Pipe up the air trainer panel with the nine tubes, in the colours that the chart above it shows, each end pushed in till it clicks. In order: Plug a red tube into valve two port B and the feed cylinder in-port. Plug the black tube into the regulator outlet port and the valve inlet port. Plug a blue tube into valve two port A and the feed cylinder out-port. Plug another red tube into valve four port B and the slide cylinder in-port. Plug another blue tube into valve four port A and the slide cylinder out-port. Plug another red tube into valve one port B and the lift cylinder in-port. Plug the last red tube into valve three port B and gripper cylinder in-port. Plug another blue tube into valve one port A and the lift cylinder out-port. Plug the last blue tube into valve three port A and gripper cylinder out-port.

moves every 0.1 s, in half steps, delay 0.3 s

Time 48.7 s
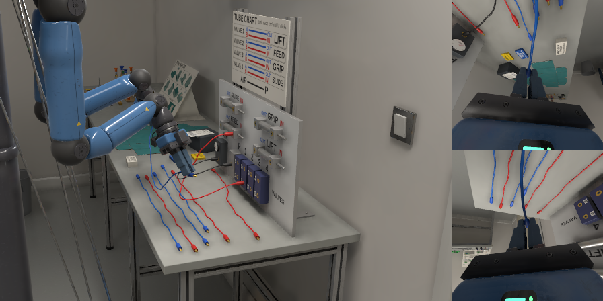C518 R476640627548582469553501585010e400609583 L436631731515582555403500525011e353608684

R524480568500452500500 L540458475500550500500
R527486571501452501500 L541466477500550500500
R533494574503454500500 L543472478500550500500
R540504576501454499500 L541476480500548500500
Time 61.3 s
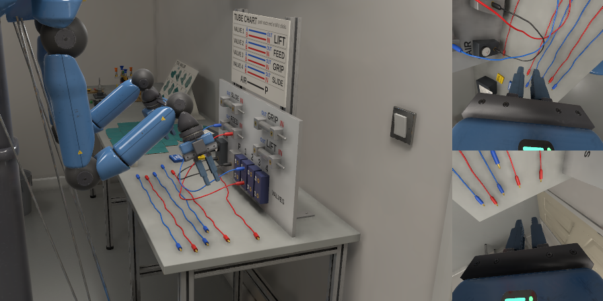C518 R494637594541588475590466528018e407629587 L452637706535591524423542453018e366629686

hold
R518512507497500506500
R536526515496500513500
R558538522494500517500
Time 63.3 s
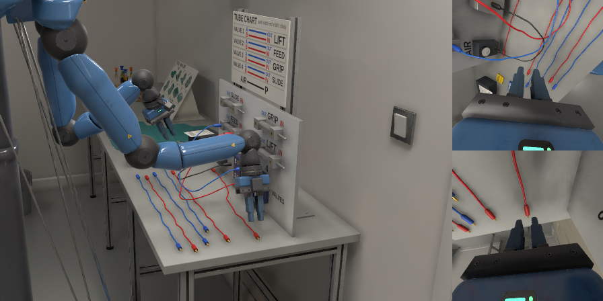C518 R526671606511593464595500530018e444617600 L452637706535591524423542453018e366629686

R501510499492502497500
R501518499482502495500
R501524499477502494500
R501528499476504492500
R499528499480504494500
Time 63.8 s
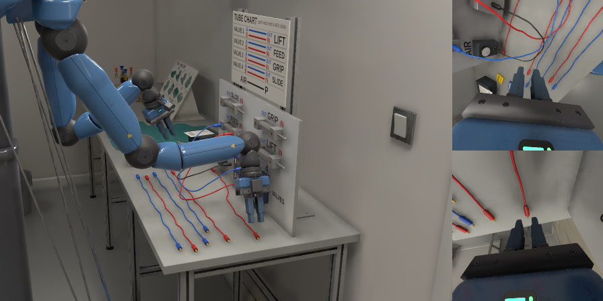C518 R526673606512591460596500529018e444617601 L452637706535591524423542453018e366629686

R499524499489502497500
R500524497496500499500
R500522497499500499500
R500512500
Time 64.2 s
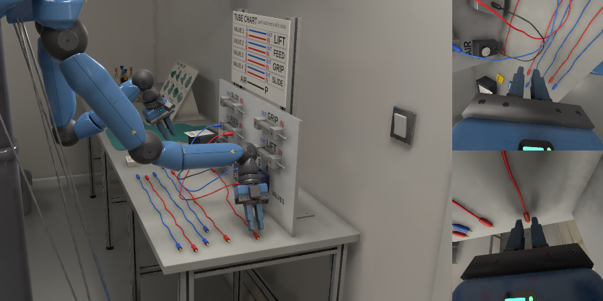C518 R526679606515583446596500527018e446615605 L452637706535591524423542453018e366629686

hold
hold
hold
R500504500501500501482
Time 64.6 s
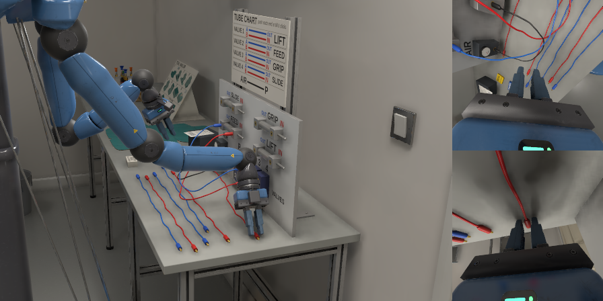C518 R526682605515582445596500527018e447614606 L452637706535591524423542453018e366629686

L500500500
hold
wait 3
R497504500500500500500
hold
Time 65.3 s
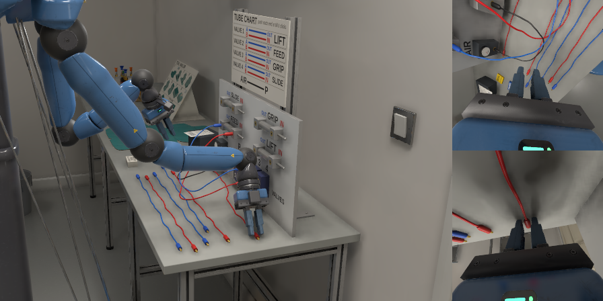C518 R526682605515582445596500527017e447613606 L452637706535591524423542453018e366629686

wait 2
R500484494
R502464487
R505450479 L497500503503500503500
R502450470499498501500 L494500508507502504500
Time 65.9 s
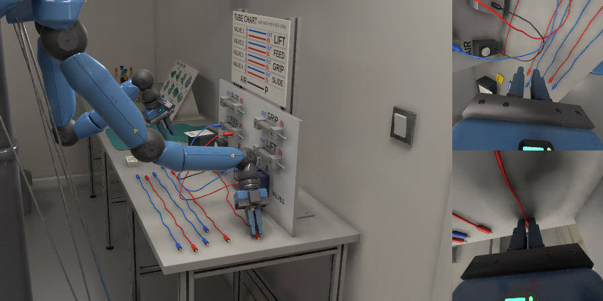C518 R526682606516582445596500527010e447614606 L452637706535591524423542453018e366629686

R498460458499492501500 L490500521515504507500
R494472450499488499500 L485500534522506512500
R492484455499490499500 L487500532521508510500
R495492466500494500500 L491498522515506507500
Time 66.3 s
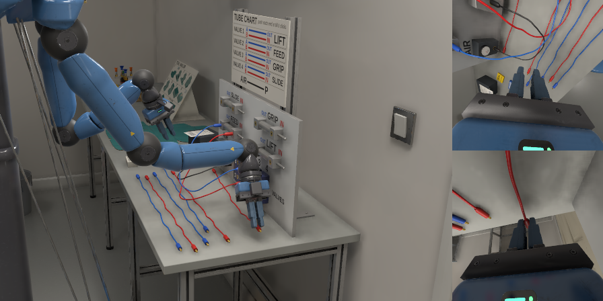C518 R527673601515582445596500528010e444616603 L452637707534591526422542454018e366629686

R497496483 L494498511508502506500
hold
hold
hold
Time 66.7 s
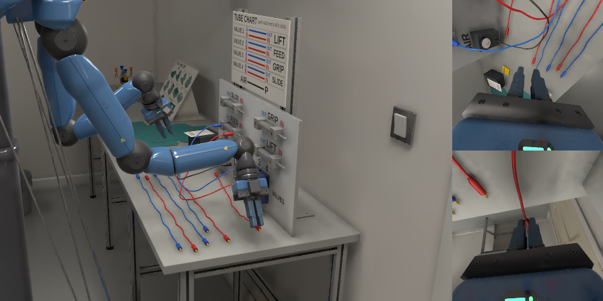C518 R526668592520582447594500535010e439620598 L449637713529588537417542465018e366629686

R499500499500498500500
B500498500
B500492500
L500500500 B500484500
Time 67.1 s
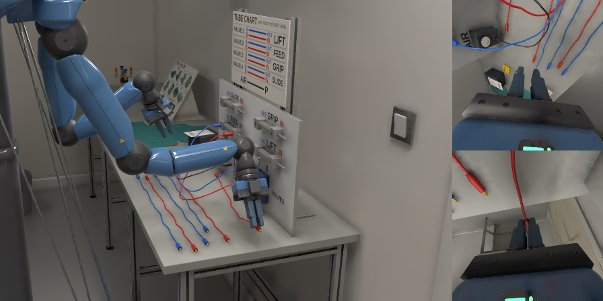C518 R526668591520582446594500535010e438620597 L449637713528588538416541465018e366629686

B500475499
B500467499
B500460499
B500454499
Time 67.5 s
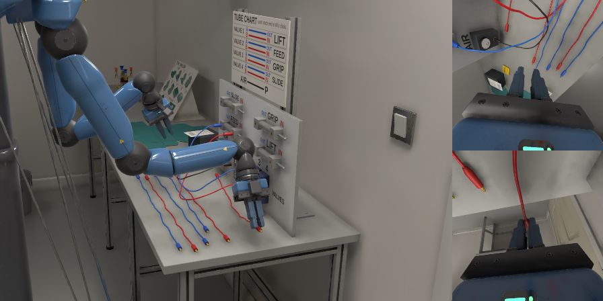C518 R527668589520582446593500535010e439620594 L450637711528588538416542465018e367629682

B500449499
B500446499
B500444499
B500444499
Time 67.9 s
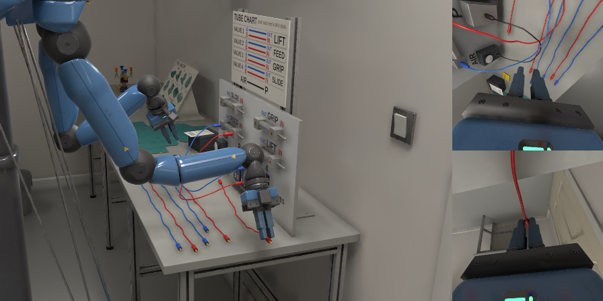C518 R532668574520582446594500535010e445620578 L456637697528588538416541465018e374629666

B500444499
B500445499
B500448499
B500453499
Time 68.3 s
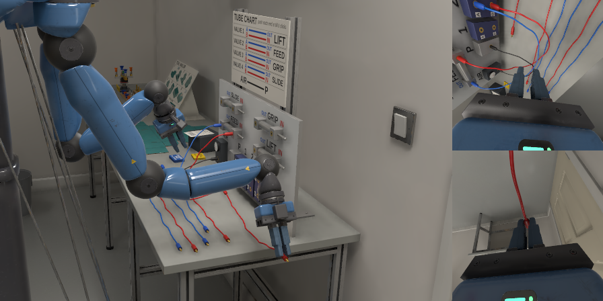C518 R542668548520582446594500535010e454620554 L466637670528588538416541466018e382629643

B500459499
B500465500
B500472500
B500480499
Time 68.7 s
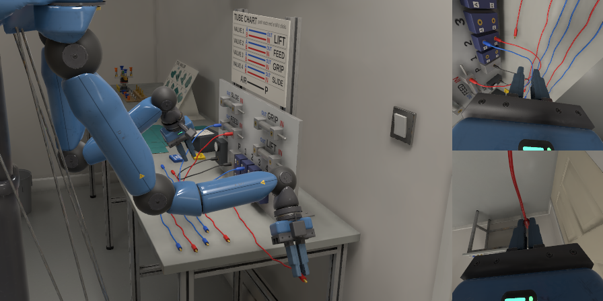C518 R550669525520582447594500535010e462620532 L474637648528588538416541466018e391629621

B500489499
hold
hold
hold
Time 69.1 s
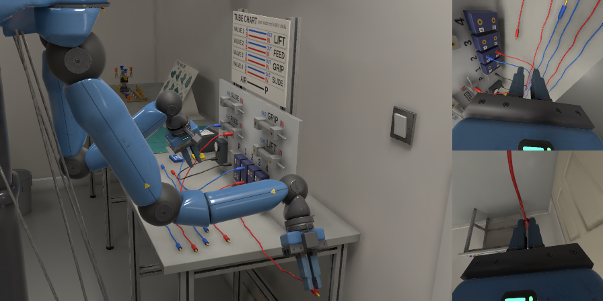C518 R554669513519582447594500534010e466620520 L479637636528588538416541466018e395629609

hold
hold
R501500499 L521510505501500507500
R500500503 L542524518500500514500
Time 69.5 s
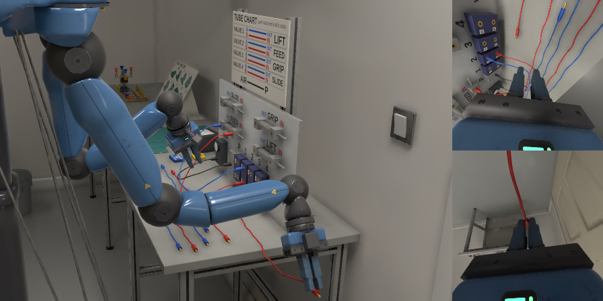C518 R554668513520582446594500534010e467620519 L479637636528588538416541466018e396629609

R501500507 L565536530498500521500
R504498510 L579544535498498527500
R504498510 L584548538498498530500
R501498507500498500500 L581550535499500528500
